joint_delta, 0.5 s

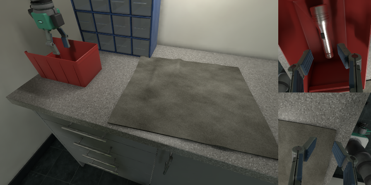R joints 156 43 26 131 -61 -58 -34, 370 -305 247, 3 -1 -100, -100 4 -3, 34. L joints 121 55 62 85 -72 -90 -66, 546 448 284, 0 0 -100, 100 -4 0, 50. Torso joints 281. Base. Head 14 44. Camera 123 21 538, 69 17 -70, 24 -97 0

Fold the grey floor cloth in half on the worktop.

R487503500541463529521500 L548492524631532483647500 B500500500 E500501
